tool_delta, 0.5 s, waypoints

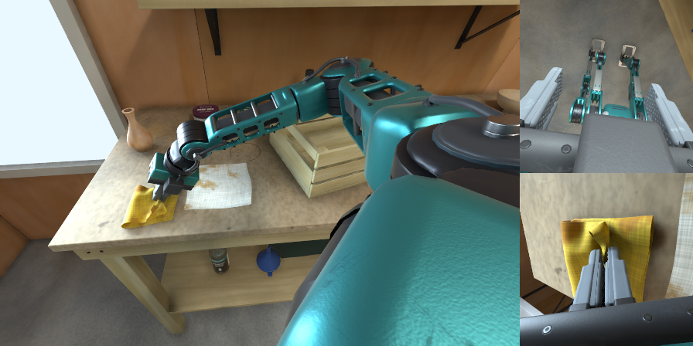R -245 410 381, -58 81 8, 79 54 27, 7. L -311 195 34, 0 100 0, 63 0 77, 94. Camera 440, 0 67 75, 100 0 0

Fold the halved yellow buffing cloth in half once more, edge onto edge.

R499503500492501500501 L500500501
